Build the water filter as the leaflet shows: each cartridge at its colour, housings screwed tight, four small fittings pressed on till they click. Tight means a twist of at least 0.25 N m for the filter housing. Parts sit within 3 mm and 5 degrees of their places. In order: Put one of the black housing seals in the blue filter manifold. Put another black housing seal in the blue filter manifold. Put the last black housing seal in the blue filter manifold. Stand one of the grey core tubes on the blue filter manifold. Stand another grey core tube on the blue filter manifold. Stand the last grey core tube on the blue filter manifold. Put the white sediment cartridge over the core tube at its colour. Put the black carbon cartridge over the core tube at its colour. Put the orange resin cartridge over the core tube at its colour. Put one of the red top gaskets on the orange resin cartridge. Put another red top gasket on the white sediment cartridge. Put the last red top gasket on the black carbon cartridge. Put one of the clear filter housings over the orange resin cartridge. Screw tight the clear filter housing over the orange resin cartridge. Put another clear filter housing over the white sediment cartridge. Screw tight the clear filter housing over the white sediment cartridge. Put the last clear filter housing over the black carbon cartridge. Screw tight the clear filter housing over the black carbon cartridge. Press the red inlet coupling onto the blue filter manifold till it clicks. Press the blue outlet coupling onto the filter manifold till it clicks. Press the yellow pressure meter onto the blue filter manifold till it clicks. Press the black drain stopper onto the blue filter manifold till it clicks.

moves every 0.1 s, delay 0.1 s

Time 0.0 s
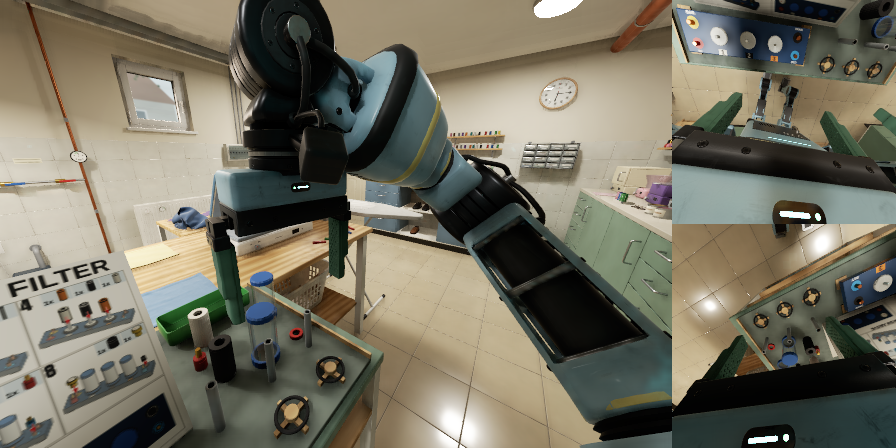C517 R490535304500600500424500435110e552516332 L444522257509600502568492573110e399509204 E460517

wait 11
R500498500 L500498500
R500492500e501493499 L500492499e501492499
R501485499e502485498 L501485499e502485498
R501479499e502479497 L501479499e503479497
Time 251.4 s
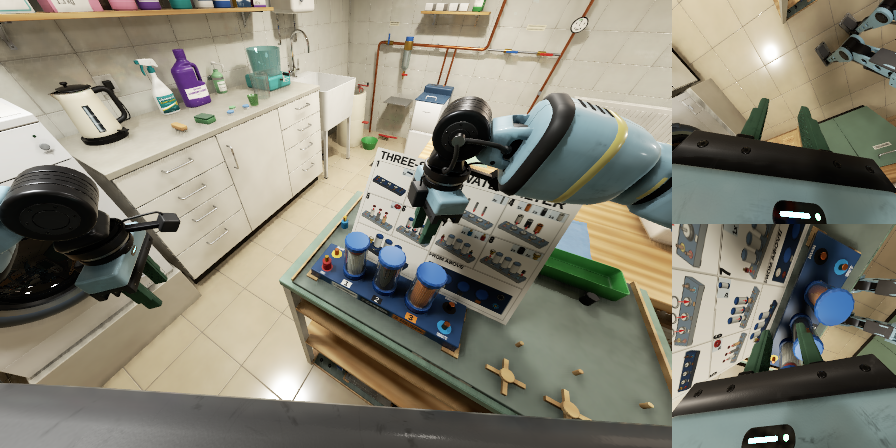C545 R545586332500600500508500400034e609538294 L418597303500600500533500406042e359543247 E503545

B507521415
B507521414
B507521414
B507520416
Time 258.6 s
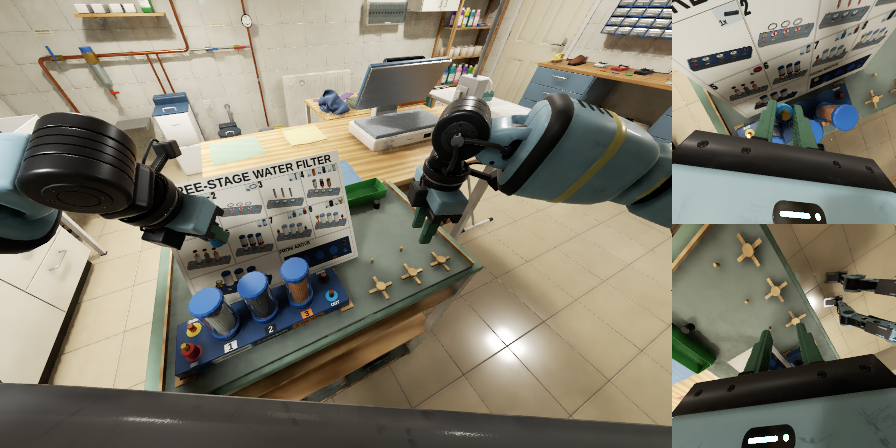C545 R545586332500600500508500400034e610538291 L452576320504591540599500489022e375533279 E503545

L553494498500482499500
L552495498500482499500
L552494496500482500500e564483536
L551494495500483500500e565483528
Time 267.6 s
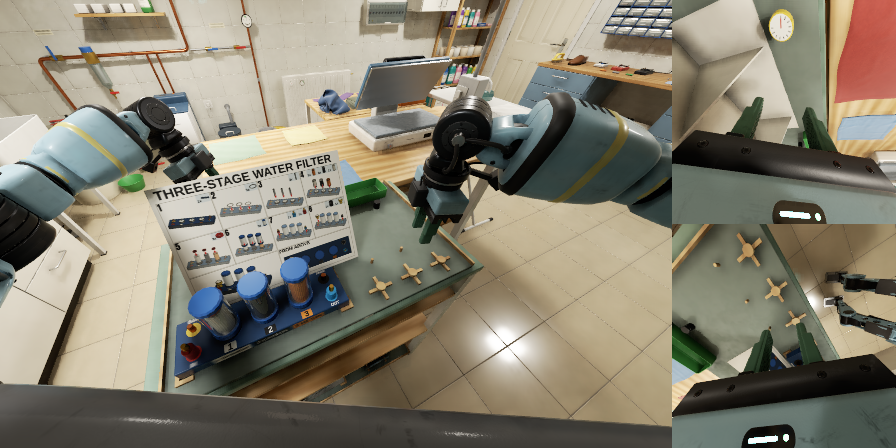C545 R545586332500600500508500400034e610538291 L422596370539592498505500600056e392550295 E503545

L477542491500493491500
L481534493500495494500
L487524495
L494513498
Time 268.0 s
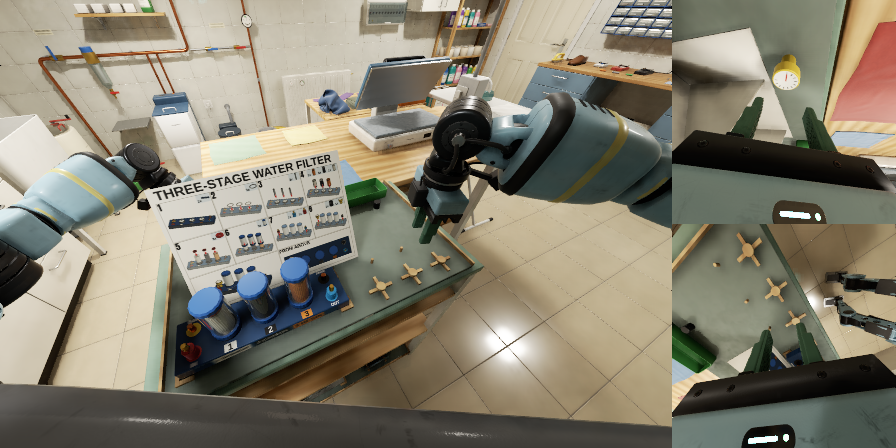C545 R545586332500600500508500400034e611538291 L412615366550587502495500600056e385561287 E503545

L498505499
hold
hold
L499501500
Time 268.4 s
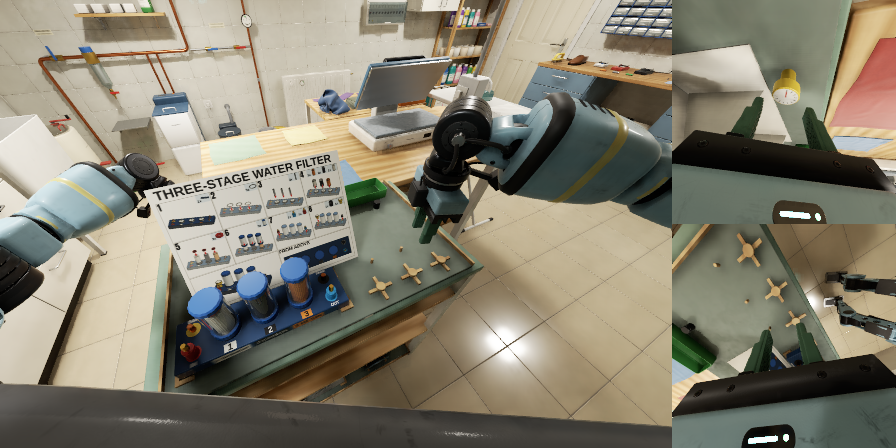C545 R545586332500600500508500400034e610538291 L411618365550587503495500600056e384562287 E503545

L498509499e501500501
L497517498e502503501
L498517499e502506500
L500514499500500500473
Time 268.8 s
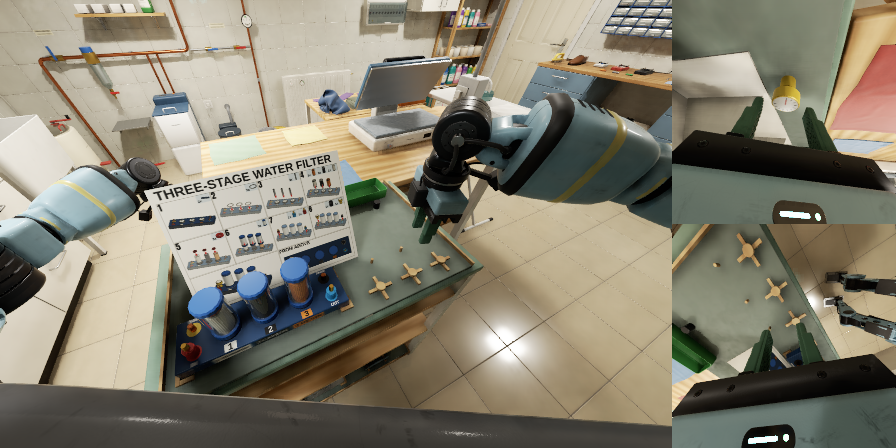C545 R545586332500600500508500400034e610538291 L410621365550587503495500600056e385562288 E503545

L500508499
hold
hold
L500501500
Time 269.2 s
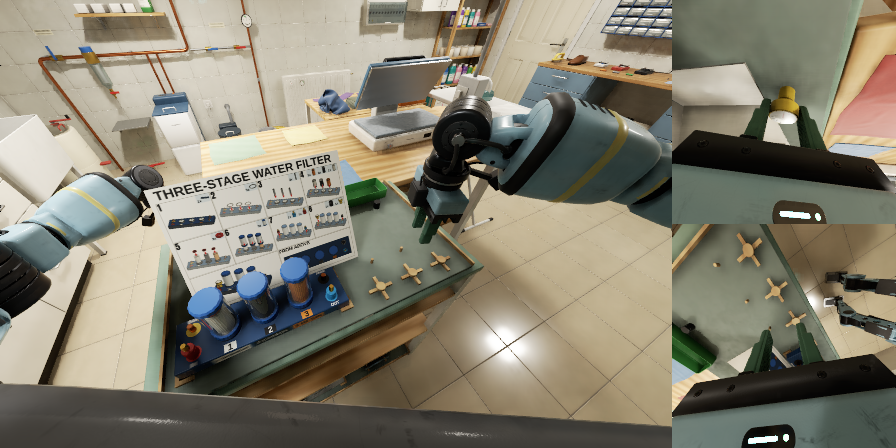C545 R545586332500600500508500400034e610538291 L410625365550587503495500600037e385564287 E503545

hold
hold
L500501500500500500490
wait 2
L500492500
L501483500
L500476501
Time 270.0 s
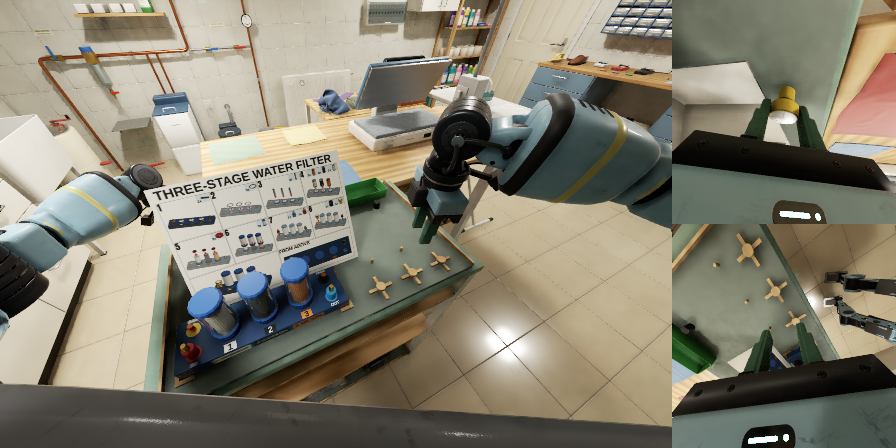C545 R545586332500600500508500400034e610538291 L410623364550587503495500600036e385564287 E503545

L500479499
L500487499
hold
hold
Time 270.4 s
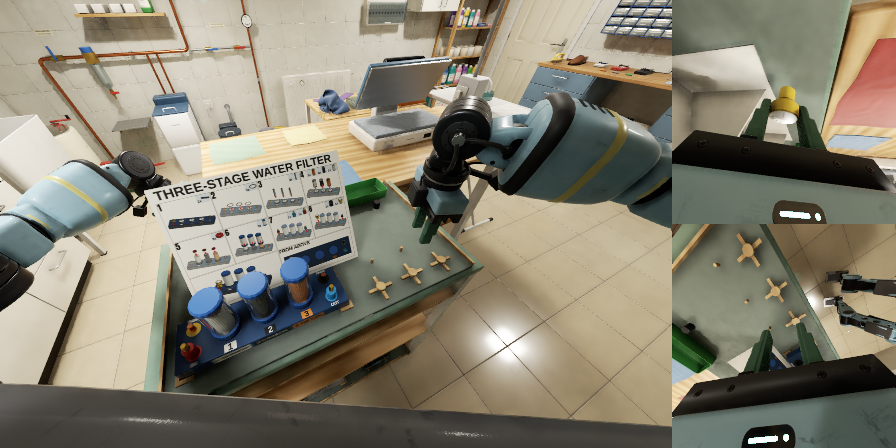C545 R545586332500600500508500400034e610538291 L410616364550587503495500600036e383560286 E503545

hold
L500499500 B500498505
B499495513
L500500500 B499491524
B498487533
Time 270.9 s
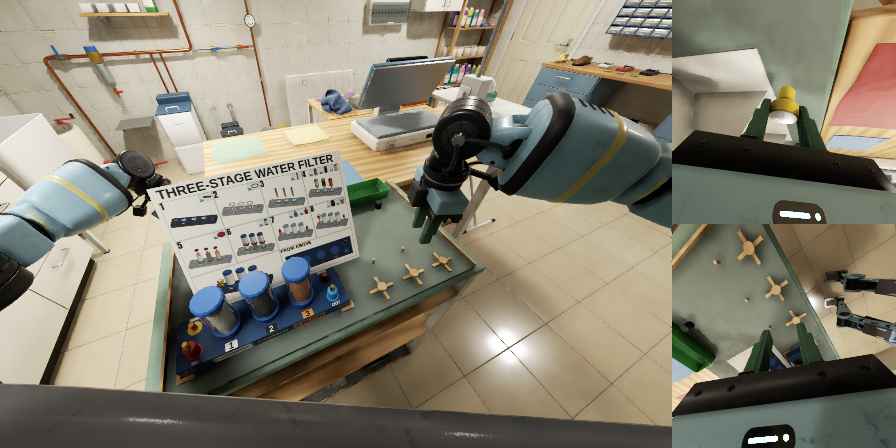C545 R545586332500600500508500400034e611538291 L411616364550587502495500600036e383560286 E503545

B498484542
B498481550
B498478558
B498475564
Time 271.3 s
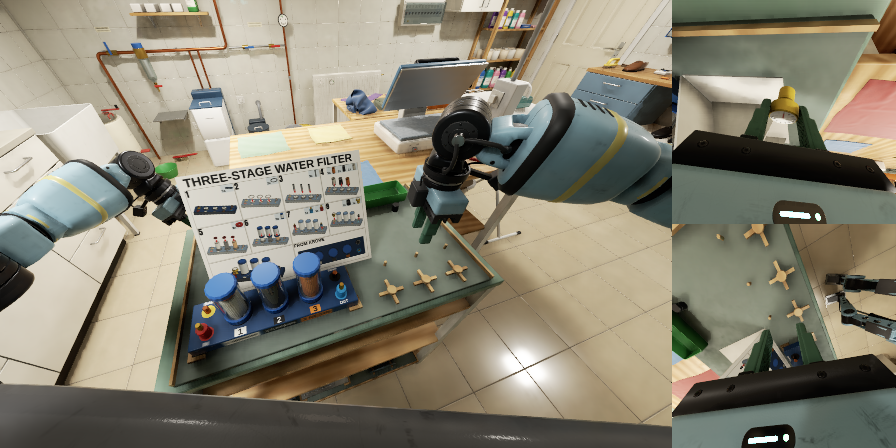C545 R545586332500600500508500400034e611538291 L410616365550587503495500600036e383560286 E503545

B497473570
B497471575
B498470578
B498469580
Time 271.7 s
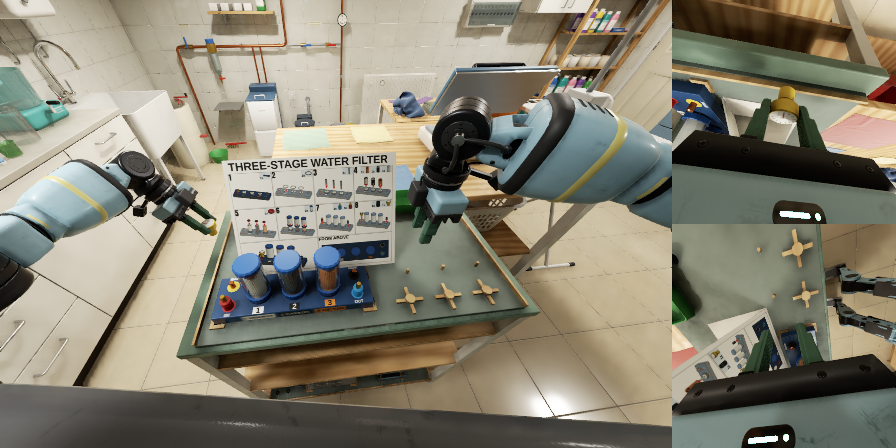C545 R545586332500600500508500400034e610538291 L410616364550587503495500600036e383560286 E503545

B498469582
B497469582
B497469581
B498470578
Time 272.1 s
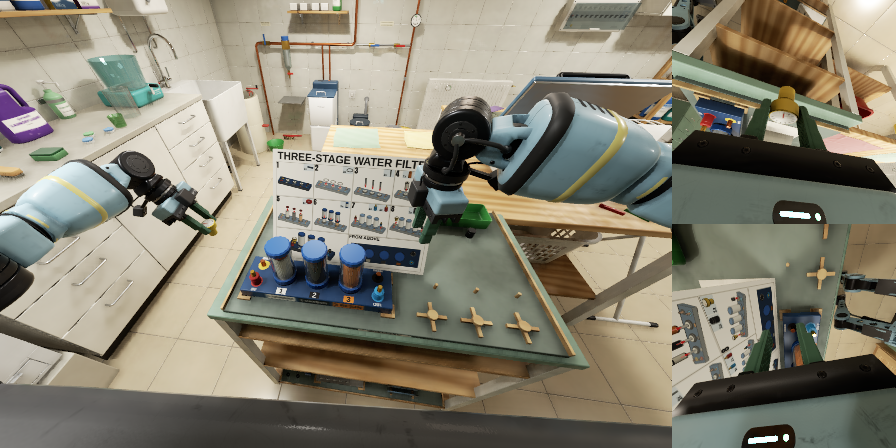C545 R545586332500600500508500400034e610538291 L410616364550587503495500600036e383560286 E503545

B498471575
B498473570
B498476564
B498478558
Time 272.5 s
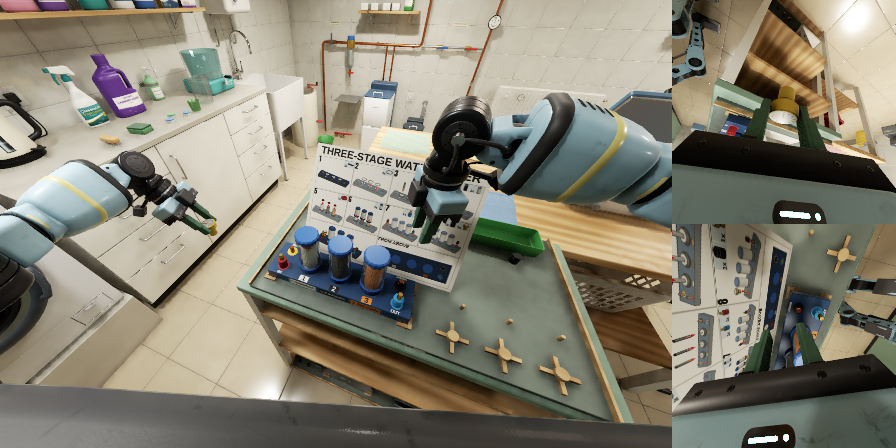C545 R545586332500600500508500400034e610538293 L410616364550587503495500600036e382560283 E503545

B498481550
B498484542
B498488533
B498491524
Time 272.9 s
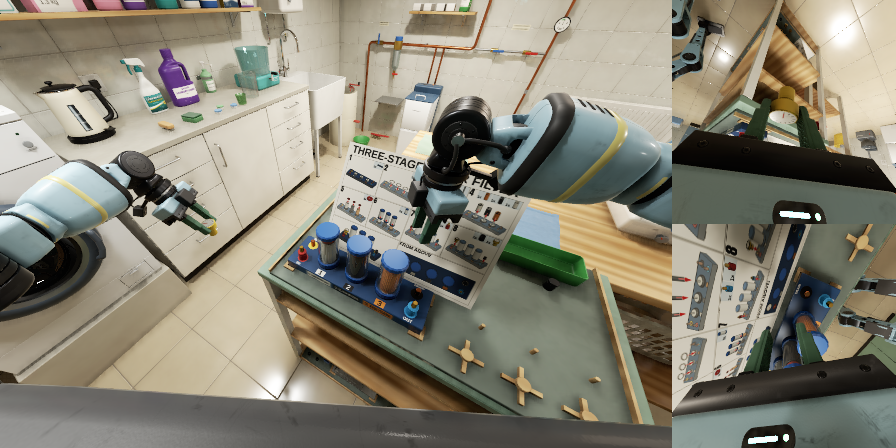C545 R545586332500600500508500400034e610538291 L410616365550587503495500600036e383560286 E503545

B499495514
hold
hold
L512499498 B500500500
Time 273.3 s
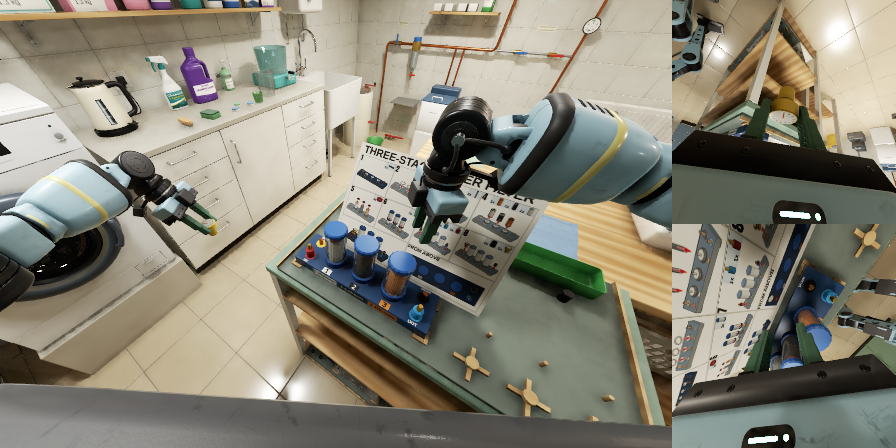C545 R545586332500600500508500400034e610538291 L410616365550587503495500600036e383560286 E503545

L527497496500499500500
L541494494500498500500
L549492494500497500500
L554492494500497500500
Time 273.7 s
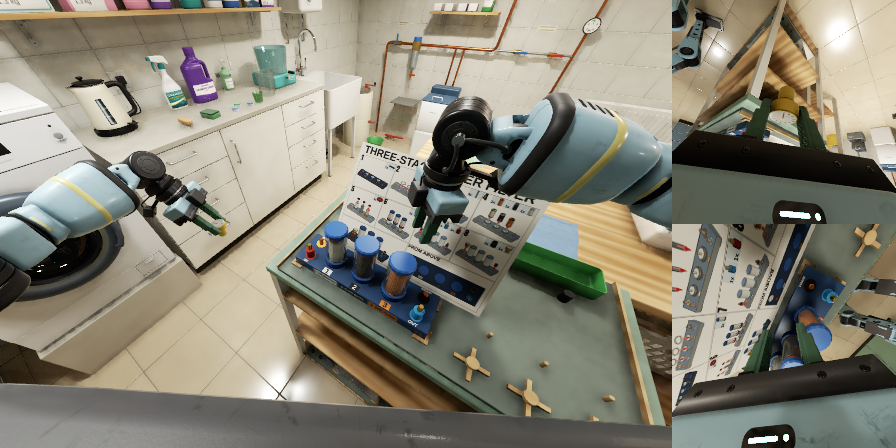C545 R545586332500600500508500400034e610538291 L421614363550587503494500600037e382561285 E503545

L555492494500497499500e506498506
L556492495500497499500e510497510
L557490496e515497513
L558490496500498500500
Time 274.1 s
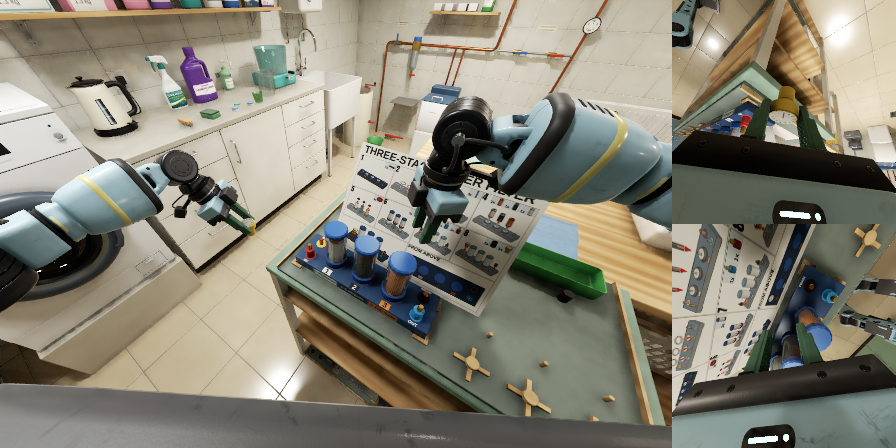C545 R545586332500600500508500400034e610538291 L444611361550587506489500599037e385560288 E503545

L558489496500497500500
L557491494500497500500
L556490494500497500500
L555493495500497500500e528496517
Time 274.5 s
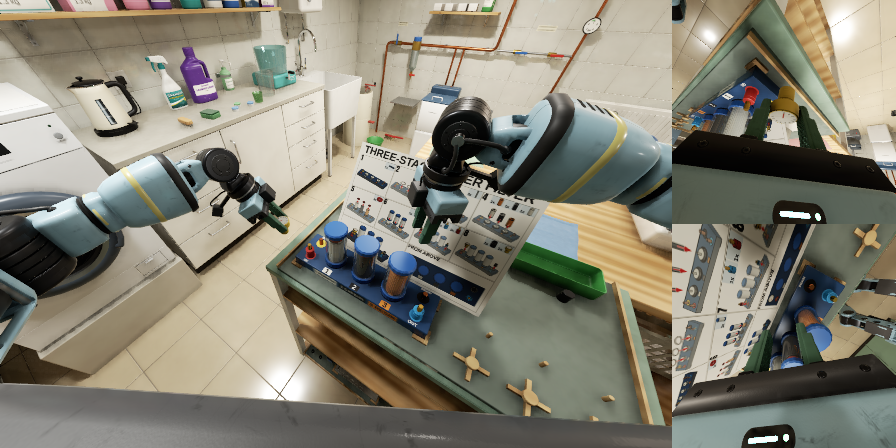C545 R545586332500600500508500400034e610538291 L469607359549587507485500599037e394560295 E503545

L552499496500498500500e529497516
L537507498501498499500
L520514498
L507513498
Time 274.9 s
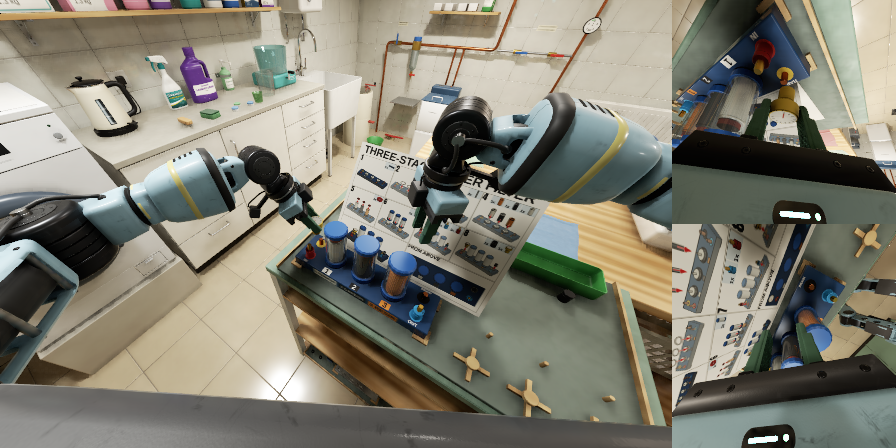C545 R545586332500600500508500400034e610538291 L490606358549587509482500598037e405559301 E503545

L502507499500500500500
hold
hold
hold
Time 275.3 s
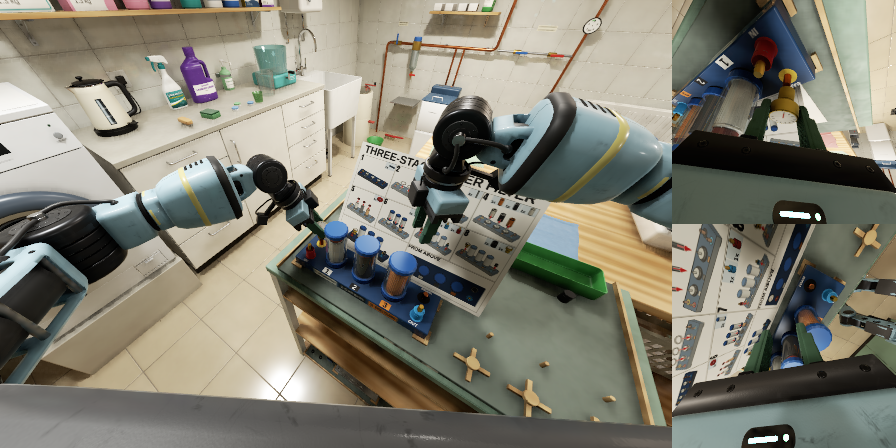C545 R545586332500600500508500400034e610538291 L492610357549586510481500598037e407561301 E503545

hold
L499501500500503500500
L499502499500507500500
L500504498500508500500
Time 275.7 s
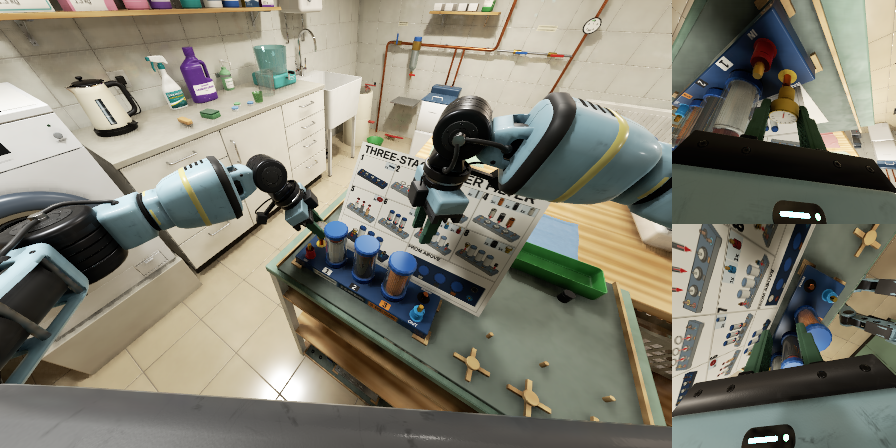C545 R545586332500600500508500400034e610538291 L492610357550586508484500599037e407561301 E503545

L500505499
L500506500
L500506500
L500507500
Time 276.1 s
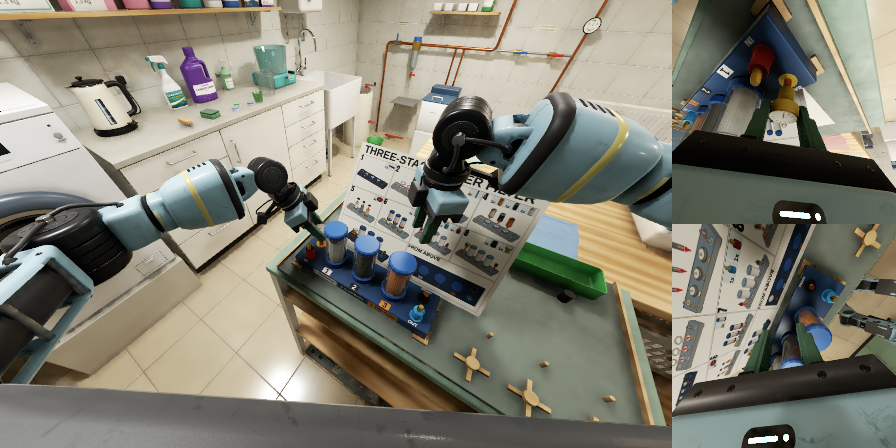C545 R545586332500600500508500400034e610538291 L492612357550586505490500599037e408563302 E503545

L501508501
L500506501
L500505501
L500506501
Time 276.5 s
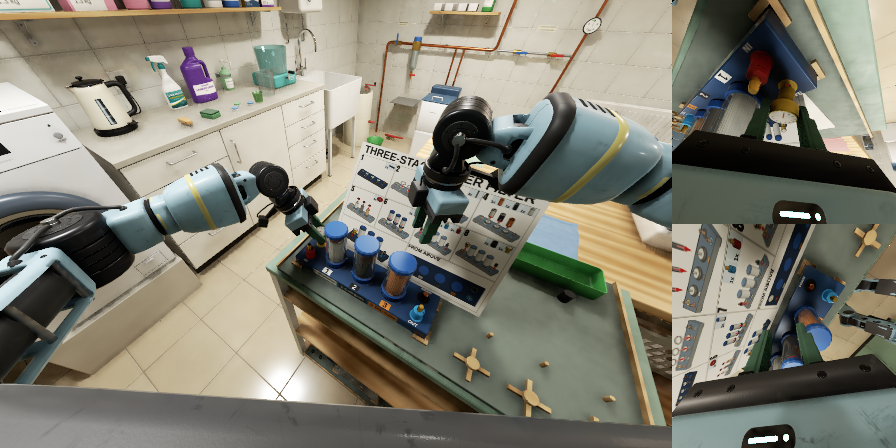C545 R545586332500600500508500400034e610538291 L492615357550587505490500599037e408564301 E503545

L501506500
L501506500
L500506500
L500506501
